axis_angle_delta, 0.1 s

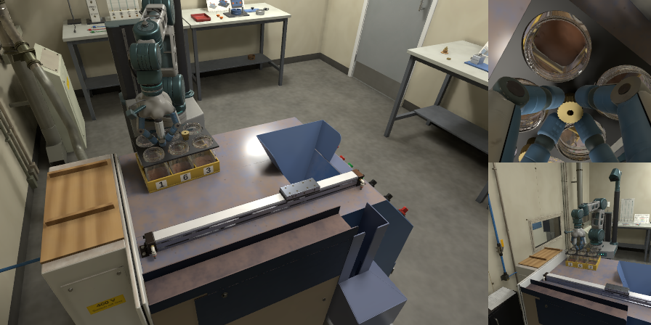R 445 -35 136, -1 1 -100, -100 10 1, 22, tips 0 -20 157, 21 0 157, 0 20 157, -20 0 156. Base. Camera 1316 -132 696, -72 32 -62, 40 92 1

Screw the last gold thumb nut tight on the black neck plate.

position: 0.0 0.0 0.2; rotation: -0.08 -0.04 -1.00 6.4; gripper: 2.6; thumb: 0.0 -0.2 0.0; index: 0.2 0.0 0.0; middle: 0.0 0.2 0.0; ring: -0.3 0.0 0.0
base: 0.0 0.0 0.0
